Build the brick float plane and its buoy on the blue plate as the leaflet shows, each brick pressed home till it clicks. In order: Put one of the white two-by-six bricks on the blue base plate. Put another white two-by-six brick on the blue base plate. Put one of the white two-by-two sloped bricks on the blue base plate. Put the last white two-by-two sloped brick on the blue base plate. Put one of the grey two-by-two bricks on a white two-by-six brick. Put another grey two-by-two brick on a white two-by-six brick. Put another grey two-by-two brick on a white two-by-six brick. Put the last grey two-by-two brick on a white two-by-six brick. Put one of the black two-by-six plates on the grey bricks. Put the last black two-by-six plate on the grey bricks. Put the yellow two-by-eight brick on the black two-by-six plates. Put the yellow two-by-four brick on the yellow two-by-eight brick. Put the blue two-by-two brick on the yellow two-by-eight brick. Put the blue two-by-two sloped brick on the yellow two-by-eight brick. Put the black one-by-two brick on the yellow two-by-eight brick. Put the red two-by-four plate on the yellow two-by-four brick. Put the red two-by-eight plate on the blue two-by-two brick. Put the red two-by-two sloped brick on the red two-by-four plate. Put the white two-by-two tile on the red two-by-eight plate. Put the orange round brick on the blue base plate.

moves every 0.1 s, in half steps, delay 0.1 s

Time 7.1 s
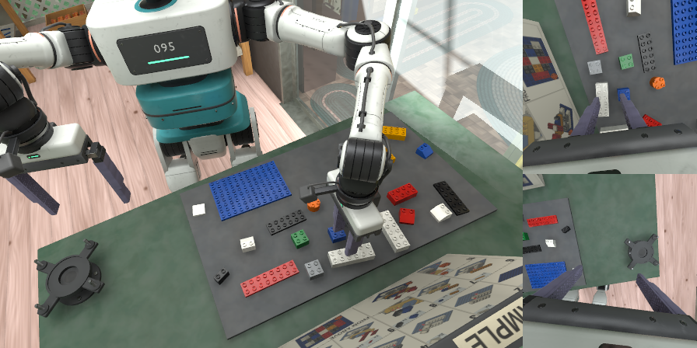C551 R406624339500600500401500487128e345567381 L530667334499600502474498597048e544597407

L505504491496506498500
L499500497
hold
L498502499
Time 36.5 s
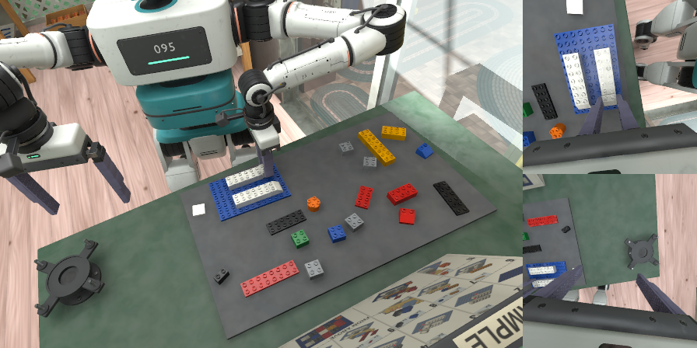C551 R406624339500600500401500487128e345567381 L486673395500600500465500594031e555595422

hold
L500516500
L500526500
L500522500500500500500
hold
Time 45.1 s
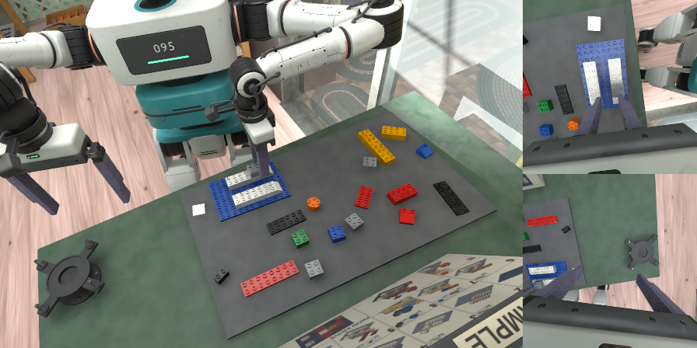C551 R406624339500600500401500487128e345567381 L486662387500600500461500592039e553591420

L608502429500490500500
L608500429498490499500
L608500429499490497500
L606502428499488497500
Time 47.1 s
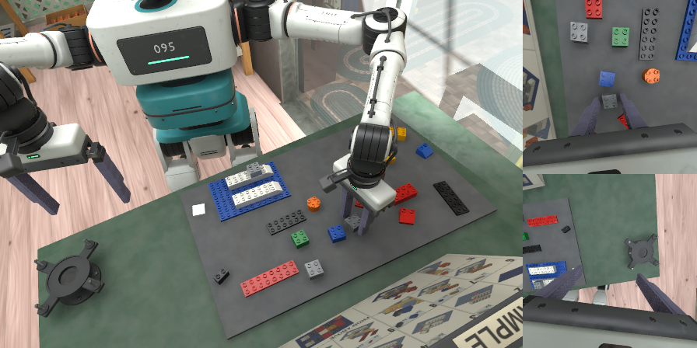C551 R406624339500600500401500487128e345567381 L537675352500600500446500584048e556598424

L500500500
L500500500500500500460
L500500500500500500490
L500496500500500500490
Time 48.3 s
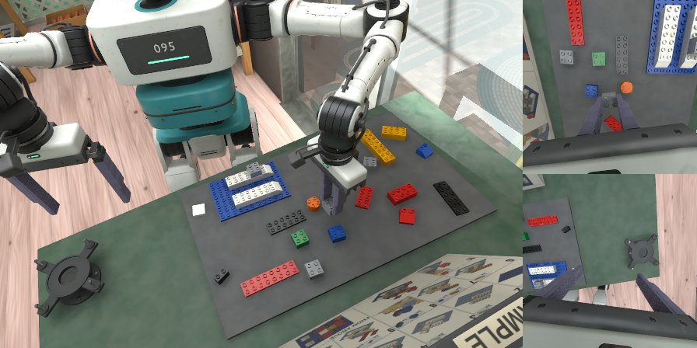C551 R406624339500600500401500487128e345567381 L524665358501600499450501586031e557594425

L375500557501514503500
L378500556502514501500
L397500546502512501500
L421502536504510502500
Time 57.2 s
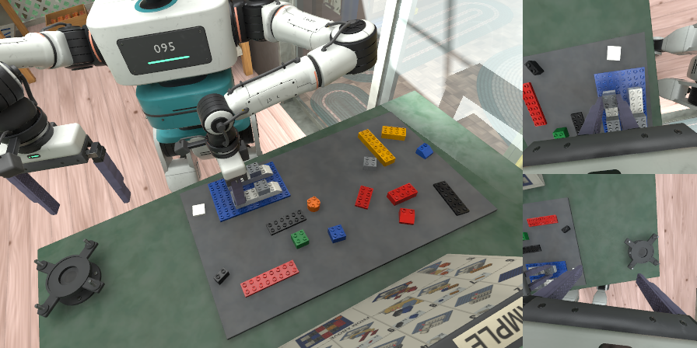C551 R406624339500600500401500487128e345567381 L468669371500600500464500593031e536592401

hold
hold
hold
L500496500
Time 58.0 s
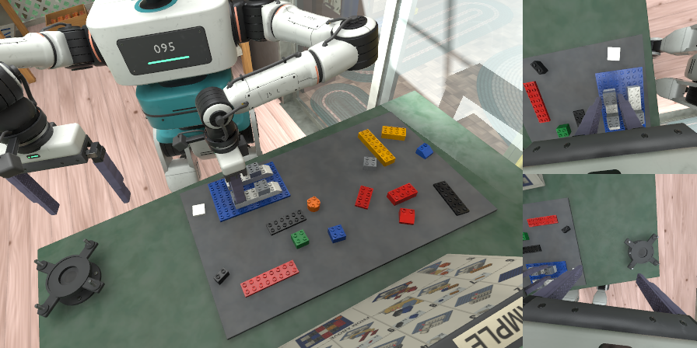C551 R406624339500600500401500487128e345567381 L469664371500600500464501593039e537590402

L557490518500512500500
L590496527500518500500
L614500533500522500500e577510588
L621500537502522501509e575510603
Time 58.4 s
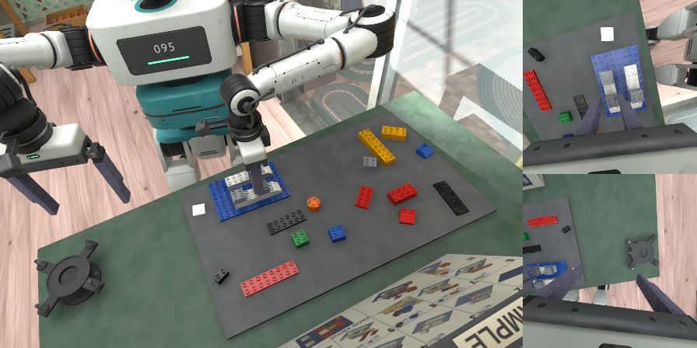C551 R406624339500600500401500487128e345567381 L484662375500600499474501597039e546590411

L621500537500524500500
L623502538501524498500
L626502537501524498500
L624502536501524498500
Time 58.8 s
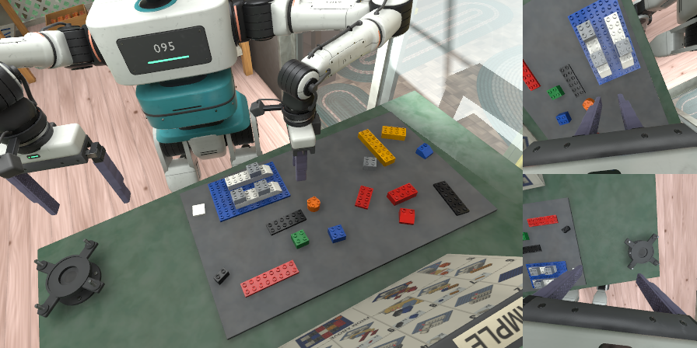C551 R406624339500600500401500487128e345567381 L511662383499600499492501600047e562594435

L623500538501524498500
L624502536501524498500
L622514535501524498500
L614526533501522498500
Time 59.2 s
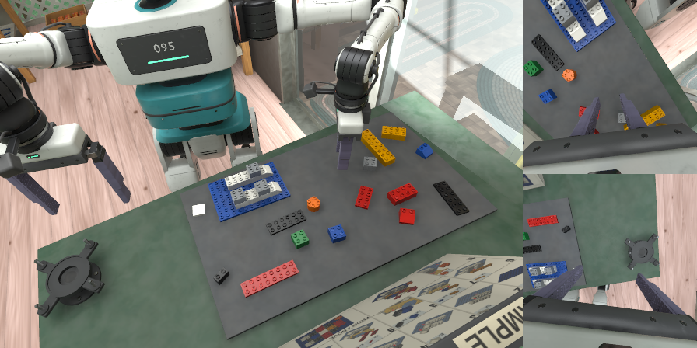C551 R406624339500600500401500487128e345567381 L538663391499600499510501599048e567599459

L588530526499518497500
L557528518499512497500
L527518508
L508506502501502498500
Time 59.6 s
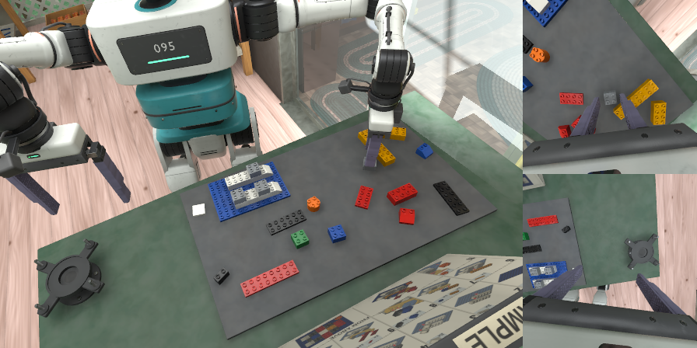C551 R406624339500600500401500487128e345567381 L554668396499600499521501598048e566602471

hold
hold
hold
L499516497
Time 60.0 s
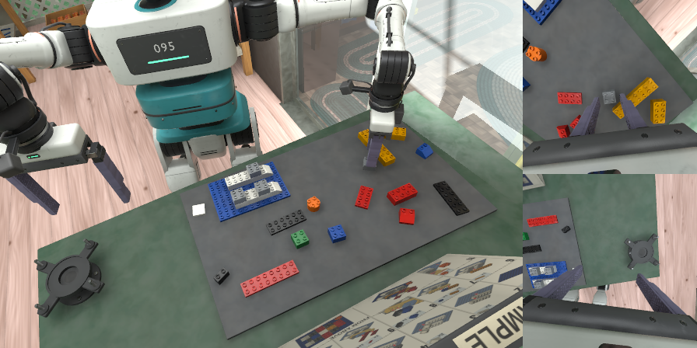C551 R406624339500600500401500487128e345567381 L555669397500600500522500597048e566602471

L499532497
L501530498
L501520498
L498512499
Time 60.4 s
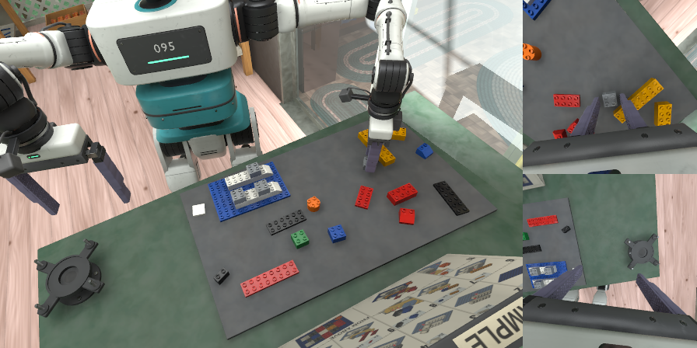C551 R406624339500600500401500487128e345567381 L555674396500600500522500598048e566602470

L498506499500498500460
L500502500500498500460
L500500500500500500460
hold
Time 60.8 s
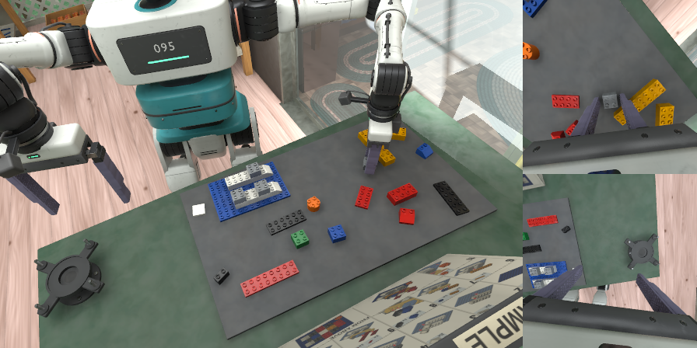C551 R406624339500600500401500487128e345567381 L555675396500600500521500598042e567602470

L500500500500500500469
hold
L497496501
L480480498500498500500
L457458495500492500500
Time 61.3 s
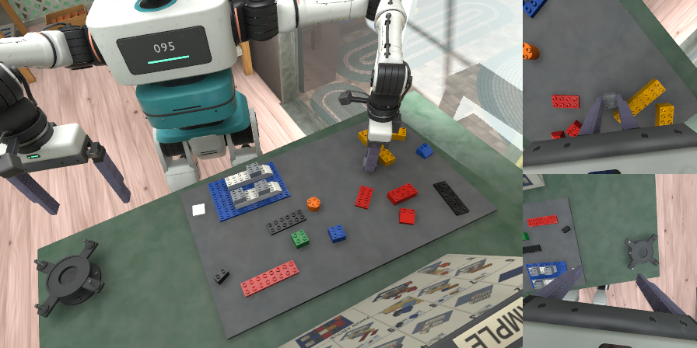C551 R406624339500600500401500487128e345567381 L555675396500600500521500598031e567602470

L422438489500486500500
L393430487500480500500
Re499500502 L377450487502478501500e501478432
L373480487502478501500
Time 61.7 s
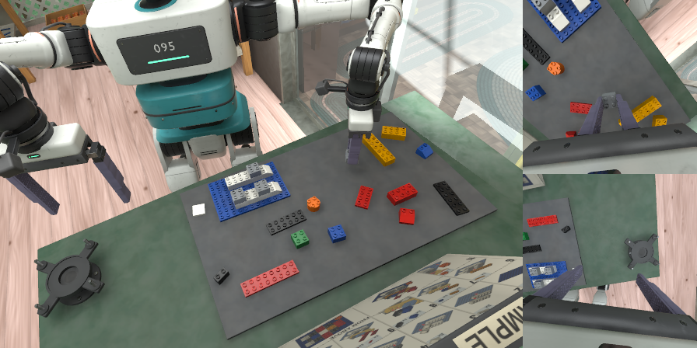C551 R406624339500600500401500487128e345567381 L539663394501600499512501599031e567601464

L374494485502478501500
L372500484501476503500
L372500484501476503500
L371502486501478503500e459468388
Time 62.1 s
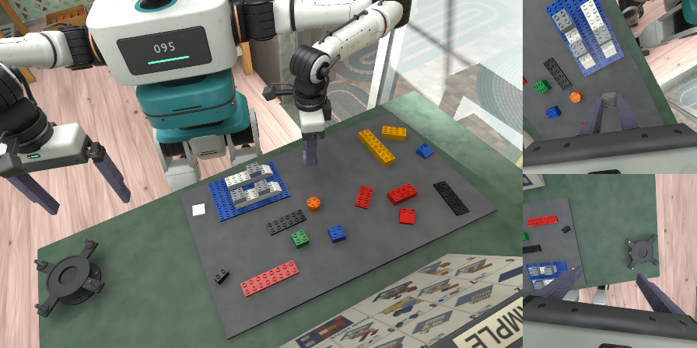C551 R406624339500600500401500487128e345567382 L511660391501600500494500600031e564595444

L369502485499478502500
L370500483499476502500
L374500485500476504500
L382504485500478504500
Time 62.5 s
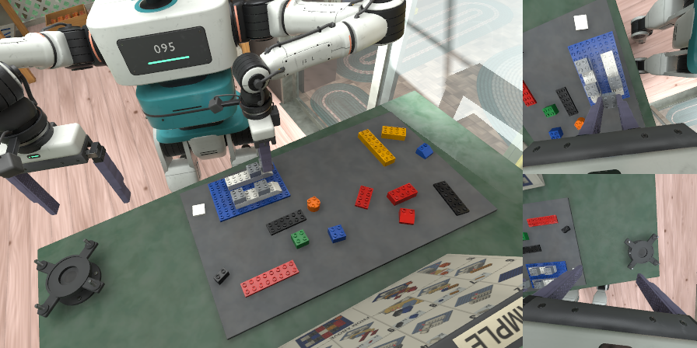C551 R406624339500600500401500487128e345567382 L483660388502600500477500597031e551589418

L410516489499484502500
L442526493499490502500e453502458
L472532496e478506481
L493530496
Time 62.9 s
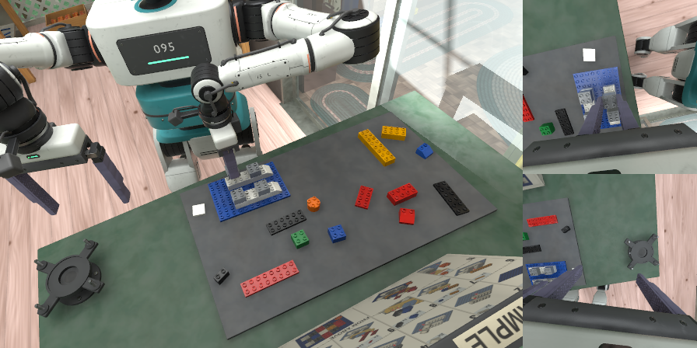C551 R406624339500600500401500487128e345567382 L464663386501600500465500594031e536587402

L499518497
hold
hold
L500506500500502500500
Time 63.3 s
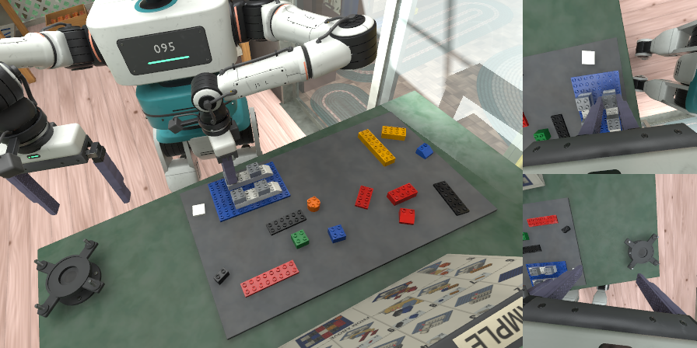C551 R406624339500600500401500487128e345567382 L463667386500600500465500594031e536589401

L500512500500504500500
hold
hold
hold
L500514500
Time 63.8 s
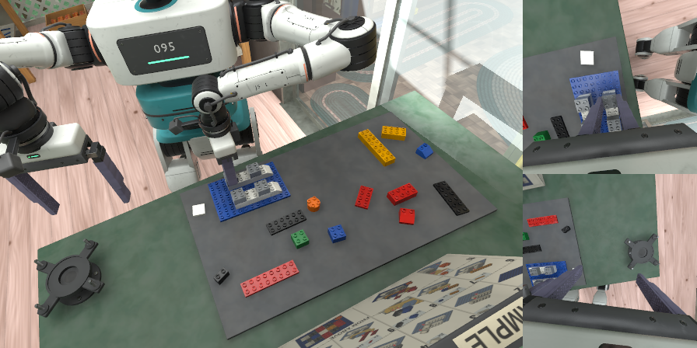C551 R406624339500600500401500487128e345567382 L463668386500600500466500594031e536590401

L500524500
L500522500
hold
hold
L500510500
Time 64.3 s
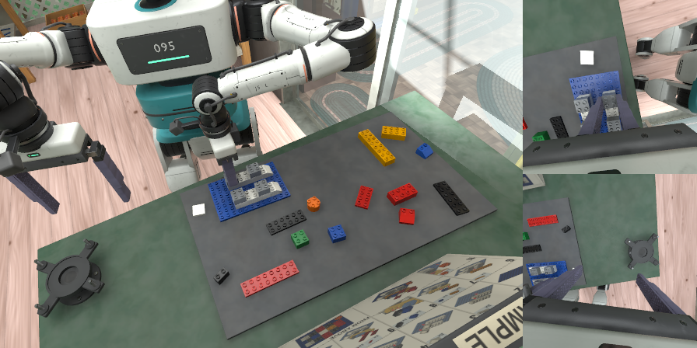C551 R406624339500600500401500487128e345567382 L463669386500600499466501594031e535590401

L500502500502502501510
L500500500502502501508
L500500500500500500500
hold
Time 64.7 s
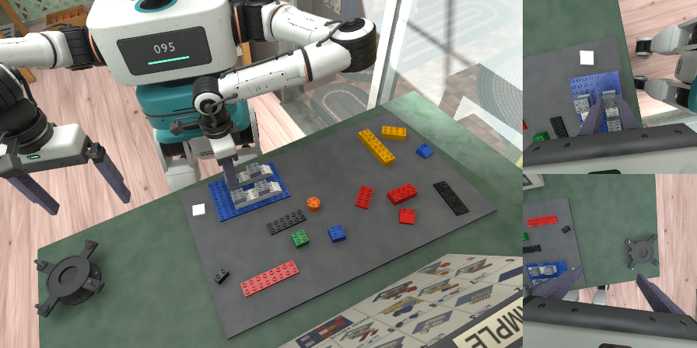C551 R406624339500600500401500487128e345567382 L463669386500600500467500594031e536591401

hold
hold
L500496500
L500480500
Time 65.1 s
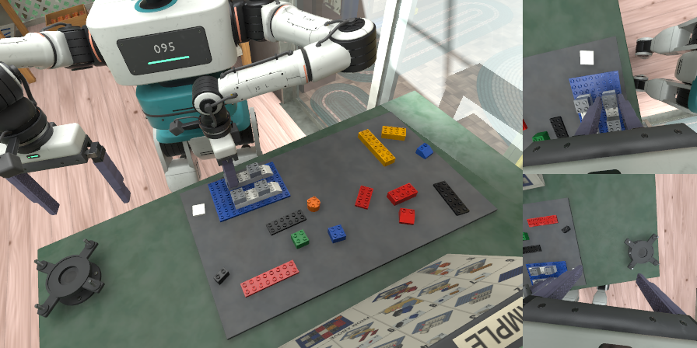C551 R406624339500600500401500487128e345567382 L463669386500600500466500594039e536590401

L501462498
L508460493
L522470480
L549484456500496500500
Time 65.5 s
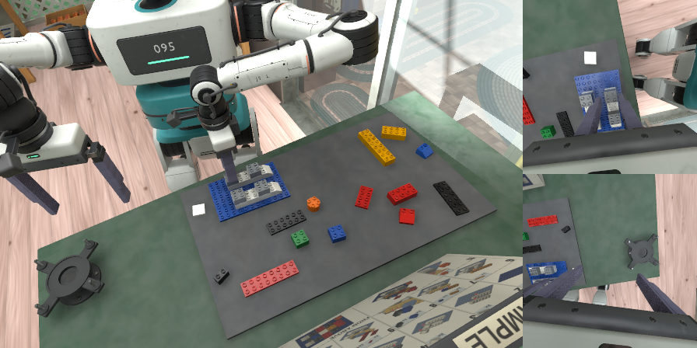C551 R406624339500600500401500487128e345567382 L464662385500600500466500594039e536588402

L577496435500494500509
L594502422500494500500e538510535
L598506417501494498500e527506526
L593518419501494498500e518512517
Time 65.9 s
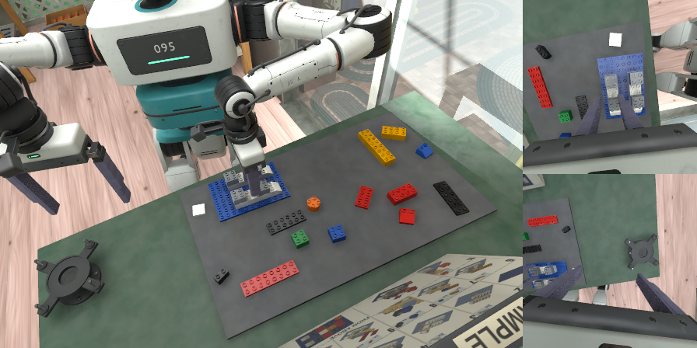C551 R406624339500600500401500487128e345567382 L481661370499600500463500593039e544589409

L585532426498494499500
L561536447
L534532471498498499500
L512520486
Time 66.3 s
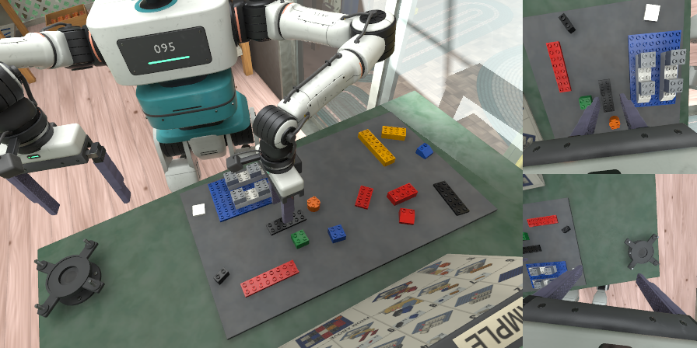C551 R406624339500600500401500487128e345567382 L496667356499600501460499591048e547593411

hold
hold
hold
hold
